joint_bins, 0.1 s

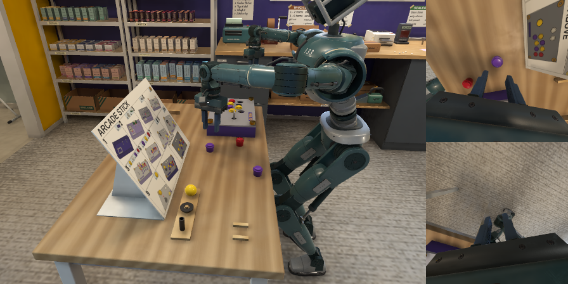R joints 113 95 -102 124 -85 100 82, 310 -409 123, 0 0 -100, -79 -61 0, 25. L joints 108 52 -111 98 -79 82 -72, 477 269 95, 0 0 -100, 90 -43 0, 39. Torso joints 326. Base. Camera 378 1232 572, 8 -87 -49, -100 -10 0

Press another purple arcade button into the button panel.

128 128 128 128 128 128 128 57 125 129 127 127 126 125 127 89 128 128 128 128
